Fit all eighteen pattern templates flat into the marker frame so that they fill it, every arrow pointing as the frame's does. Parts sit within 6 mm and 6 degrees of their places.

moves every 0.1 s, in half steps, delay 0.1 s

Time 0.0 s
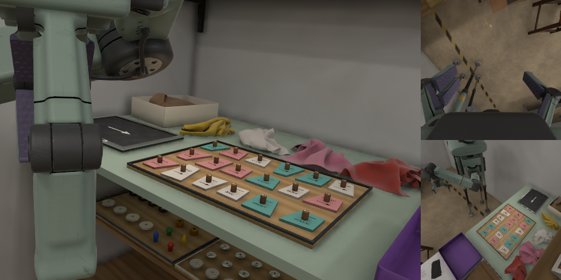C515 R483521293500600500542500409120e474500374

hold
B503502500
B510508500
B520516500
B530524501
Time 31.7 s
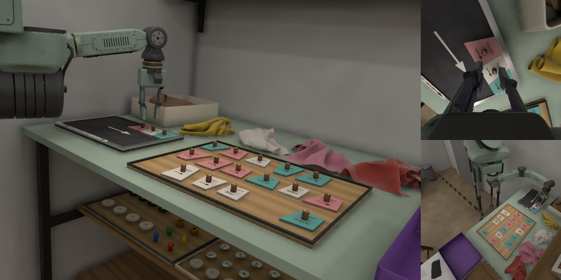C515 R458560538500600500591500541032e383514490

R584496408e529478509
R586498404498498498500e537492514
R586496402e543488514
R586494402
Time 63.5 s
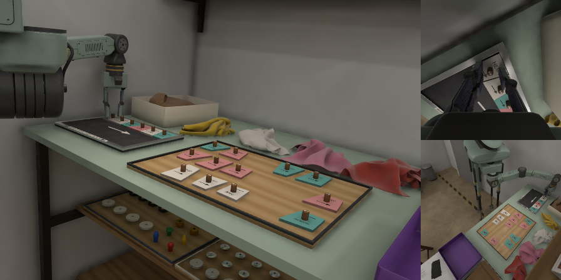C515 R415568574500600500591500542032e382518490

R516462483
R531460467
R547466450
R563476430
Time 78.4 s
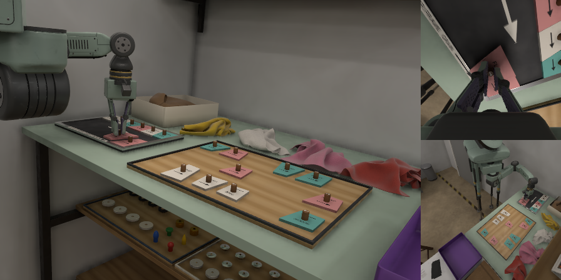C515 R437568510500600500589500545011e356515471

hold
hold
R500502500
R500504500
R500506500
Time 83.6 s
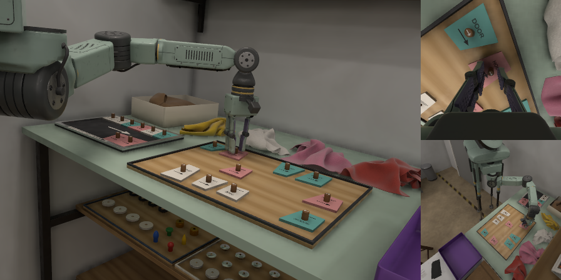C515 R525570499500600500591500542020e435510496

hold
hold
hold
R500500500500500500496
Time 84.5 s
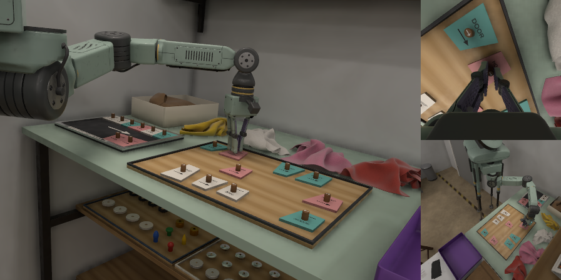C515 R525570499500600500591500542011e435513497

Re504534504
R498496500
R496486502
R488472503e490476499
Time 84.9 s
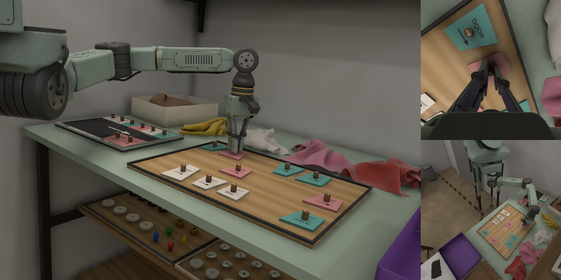C515 R525569499500600500591500542011e435516497

R473462505
R449454511
R422458518
R397470524
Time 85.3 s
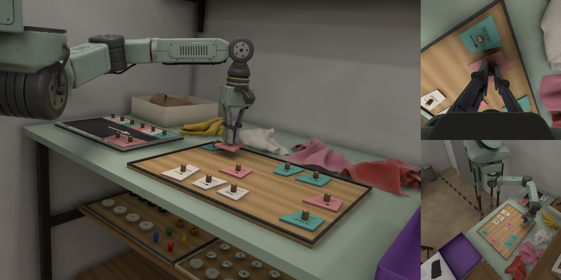C515 R517561500501600500591499542011e425511497

R379484528
R366492529
R363496526
R363500522
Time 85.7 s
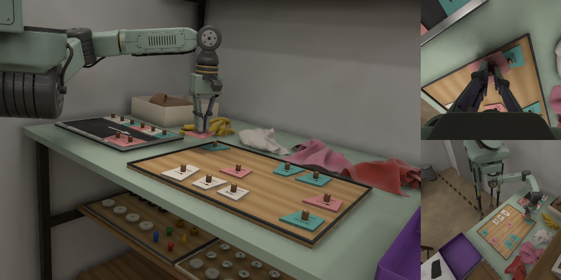C515 R492558506501600500591499542011e399511495

R363500522e378488456
R359502524e379480444
R353502523e382492436
R355504524
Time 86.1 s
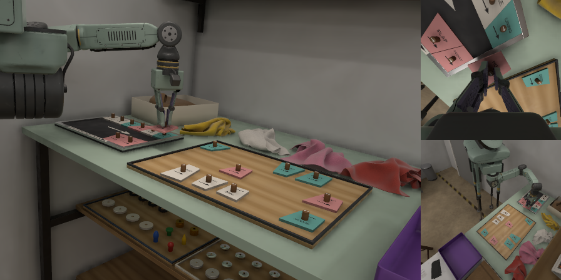C515 R463558510501600500591499542011e374510484

R361506526500500502500
R375510526
R393514523
R415524522
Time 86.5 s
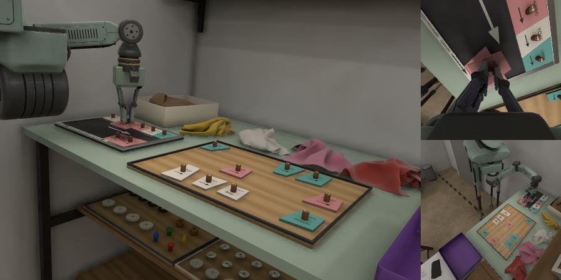C515 R436559515501600500591499542011e356514471

R438532516e469540473
R465532511e483550488
R481526504e494542497
R494518501
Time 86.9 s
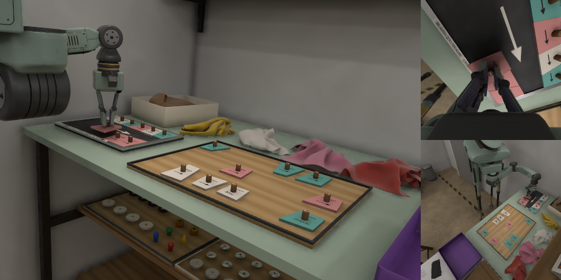C515 R425565518501600500591500542011e352522467

R498510500
R500506502
hold
R500502502
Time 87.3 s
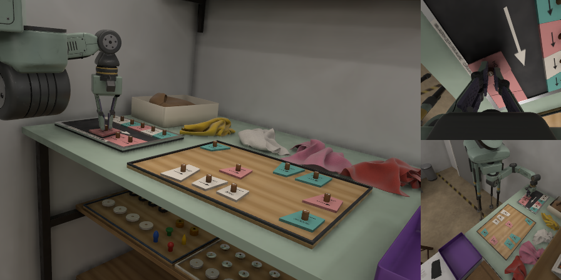C515 R424567518500600500591500542011e352523467

hold
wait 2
R502504500
R502508500
R500510500
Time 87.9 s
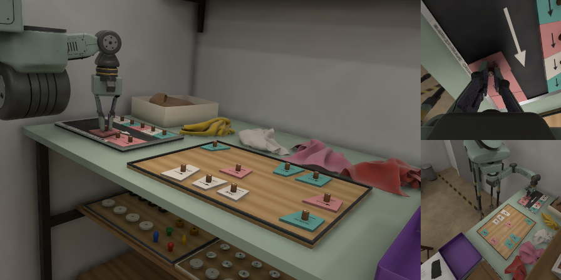C515 R424568519500600500591500542011e352524467

R500508498
R501504494e500514500
R501502492e500518502
R501502494500502500500e500514500
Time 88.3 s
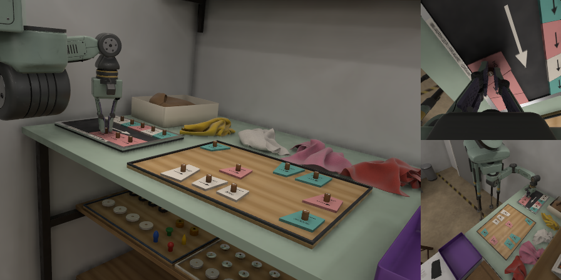C515 R424569518500600500591500542011e352526467

R500502496e500506500
hold
hold
hold
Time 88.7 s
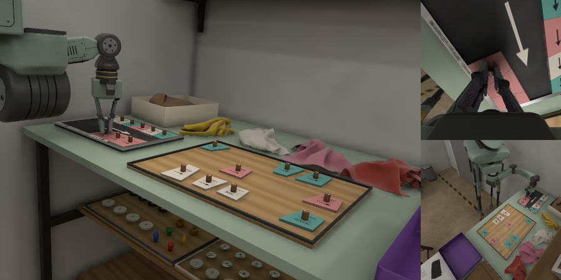C515 R424569517500600501591500541011e352527467

R500502498500500500521
hold
hold
hold
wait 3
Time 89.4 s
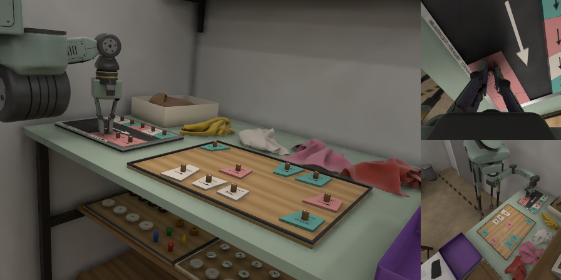C515 R424570517500600500591500541020e351527467

hold
hold
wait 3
R500494500
R502484500
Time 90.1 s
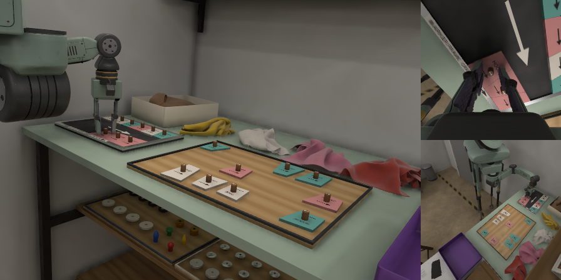C515 R424570517500600500591500541032e351527467

R507470493e504466502
R516460483e502440498
R529458467e505418494
R547466450e510428499
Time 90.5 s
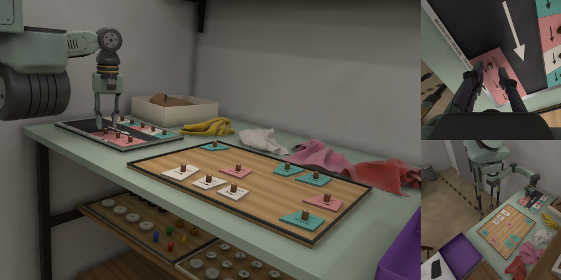C515 R427563515500600500591500541032e352516467

R567480432e523456514
R587492418e533476529
R598500407e544480541
R598502405
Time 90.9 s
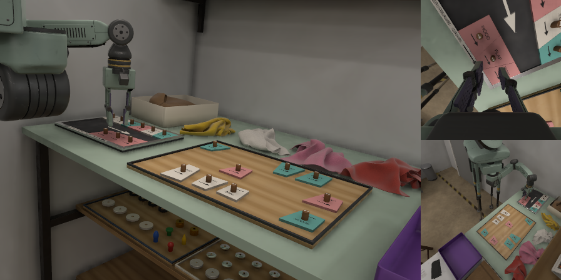C515 R442559500500600501591500541032e358508472

R600502401
R602504402498498498500
R602502406e597482558
R604500404e613486559
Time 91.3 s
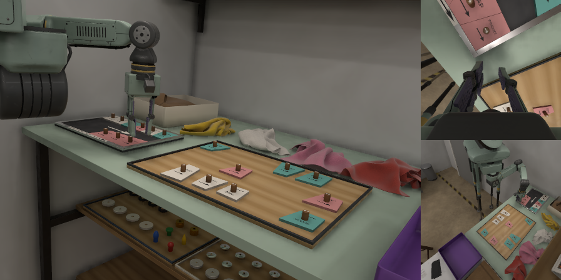C515 R465560478500600501591500542032e375503483

R598500401
R595504399
R596506401
R600506405
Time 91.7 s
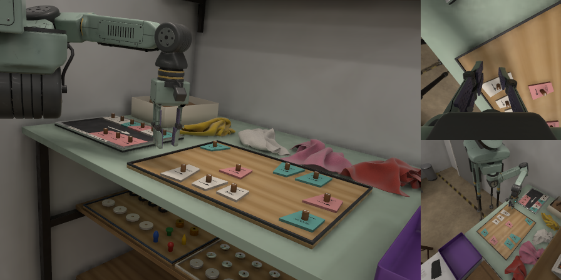C515 R482560460500600501591500542032e402497492

R595508417e641502516
R582512428e627528513
R564516442
R544518458
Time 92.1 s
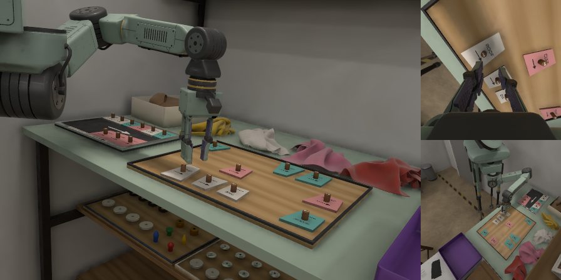C515 R502563442499600500591500542032e428499494

R527512475
R513506487
hold
hold
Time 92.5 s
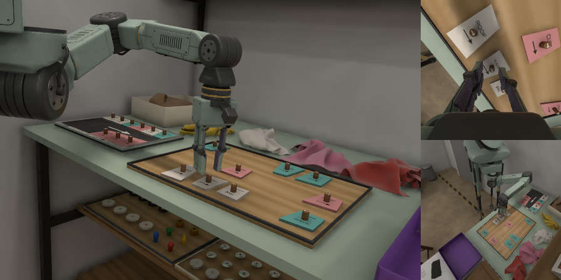C515 R506565438500600500591500542032e434499494

hold
R500508500
R502516500
R502522500
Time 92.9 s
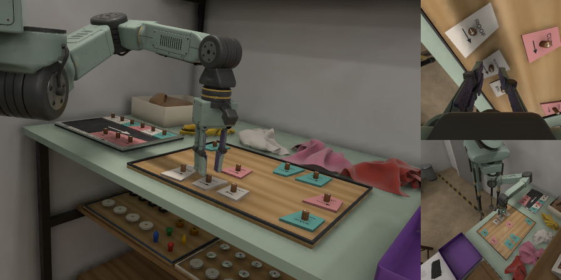C515 R506566438500600500591500542032e434500494

R502520500500500500476
R500516500
R500508500
hold
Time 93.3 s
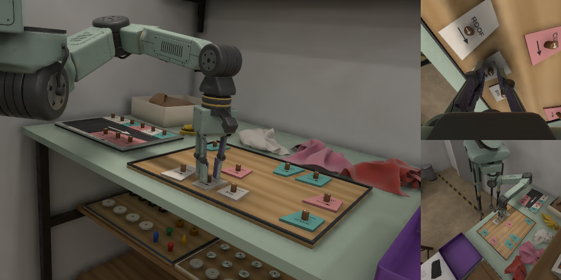C515 R506570438500600500591500542018e435501494

hold
hold
R500496500
R498488502500500500496
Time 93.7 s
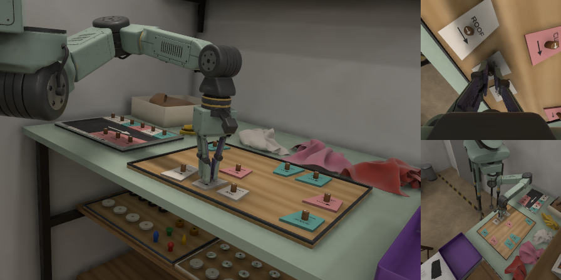C515 R506569438500600500591500542011e435501494

R489476509500500500504
R480466518
R465460533
R449460549
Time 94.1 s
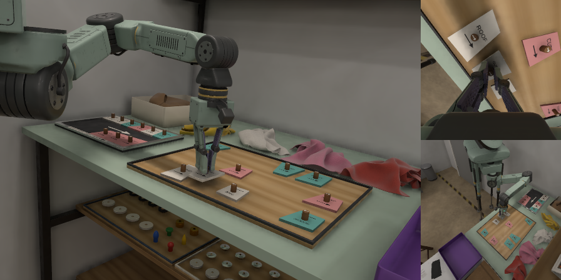C515 R502563442501600500591499542011e428499494

R429472569
R417486584
R408496593
R404500593
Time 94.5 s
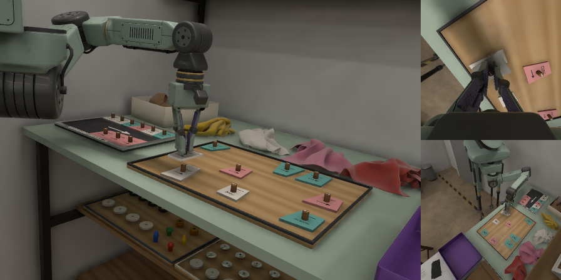C515 R486559458501600500591499542011e402503494

R400500595
R398498594
R398496594
R398496594e397520441
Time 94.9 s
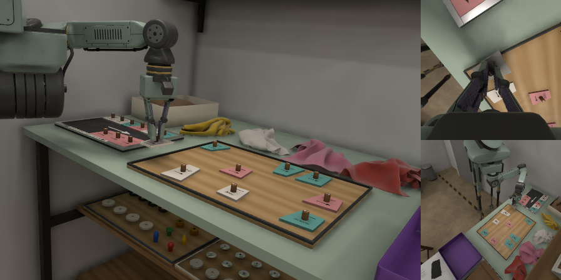C515 R465558477501600500591499542011e375510485

R400500593e410496435
R400504595e424492436
R402502597
R401500601
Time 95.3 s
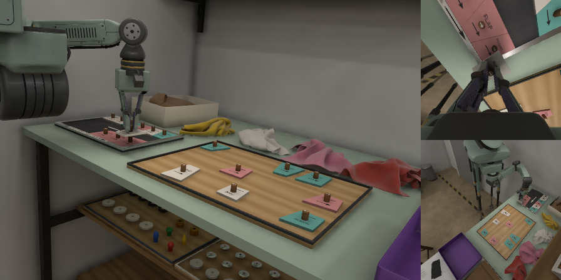C515 R444559497501600500591499542011e358512472

R402502597e465532468
R402504593e474552479
R411510586e485564490
R422516581e496570502
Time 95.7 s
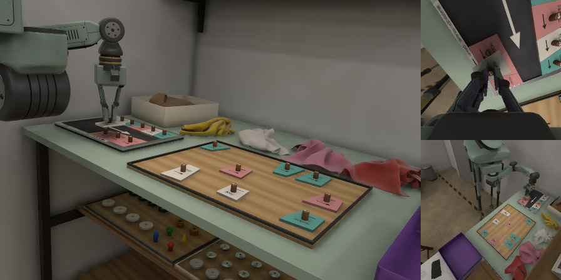C515 R424559516501600499591499542011e351522467

R440522562e504568504
R455528544e504552502
R473530525e506536503
R486528515e506532503
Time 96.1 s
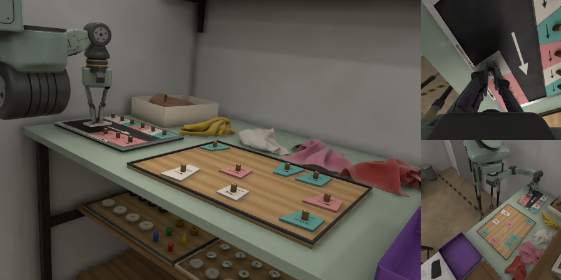C515 R414564525501600500591500542011e352533467

R495518506
R500510502
R500506502
hold
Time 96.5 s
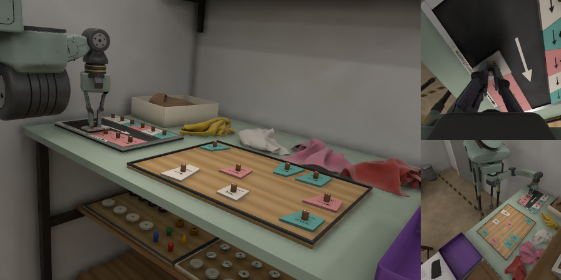C515 R413567526500600500591500542011e352536467

R500504500
hold
R500500500
hold
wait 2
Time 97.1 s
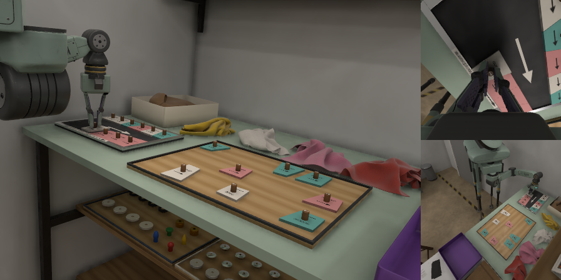C515 R413567526500600500591500542011e352536467

R500504500
R500508500
R500508500
R502506500
R500504496e502512500
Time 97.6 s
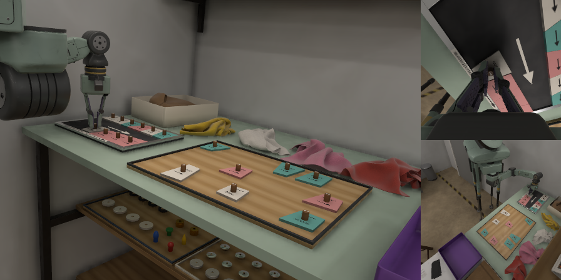C515 R413569526500600500591500542011e352537466

R501504492e504520500
R501502492e504518500
R500502498e504506502
hold
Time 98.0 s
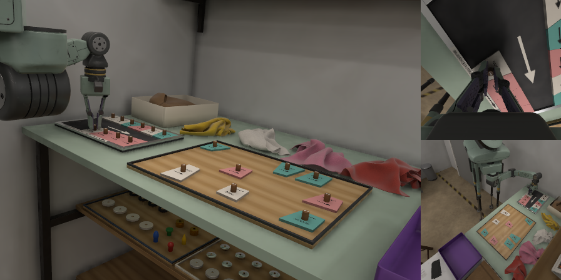C515 R413569525500600500591500542011e352540466

hold
R500502500500500500521
hold
hold
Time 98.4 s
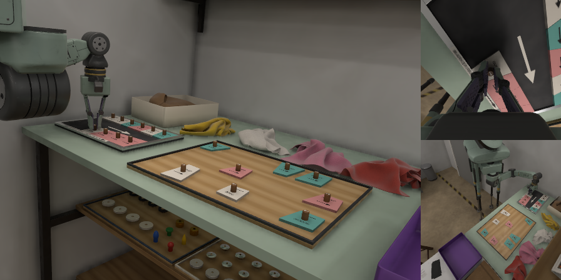C515 R413570525500600500591500542015e352540466

hold
hold
hold
hold
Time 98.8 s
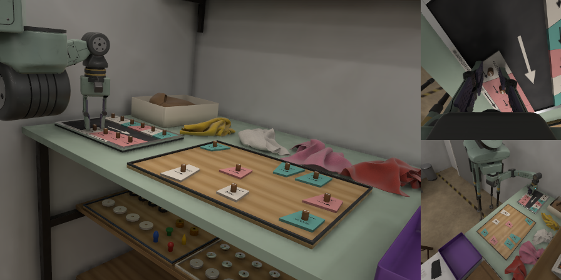C515 R413570525500600500591500542032e352540466

hold
R500494500
R502484498
R511472495e499466506
R521462488e497442506
R543462476e501426508
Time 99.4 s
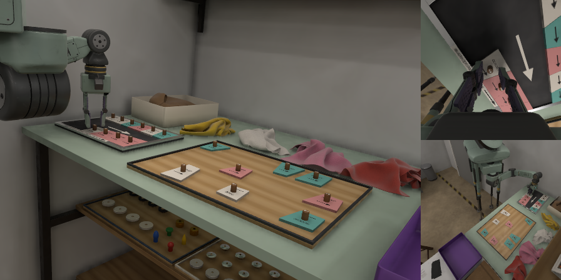C515 R415566525500600500591500542032e352533467

R566466462
R588478448e517396512
R603486436e523370508
R609492433e542398522
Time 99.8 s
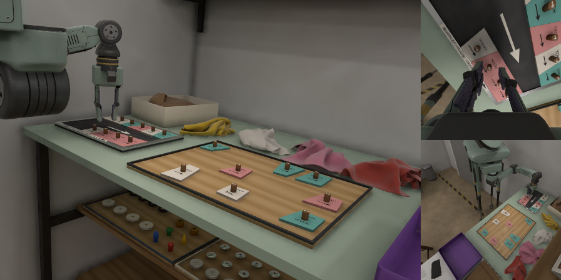C515 R430560516499600501591500542032e355513470

R617496431e556452542
R617504433e569478553
R615506433
R617506433
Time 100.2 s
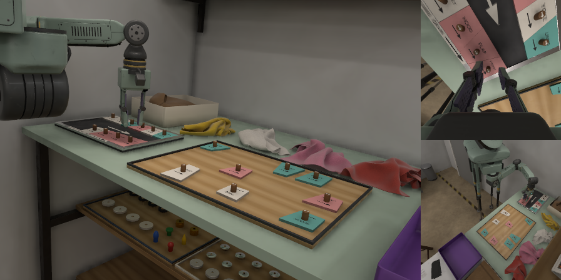C515 R453559502499600500591500542032e369505480

R617504433
R619500434e607494553
R619496432e616500550
R622496430e625494541
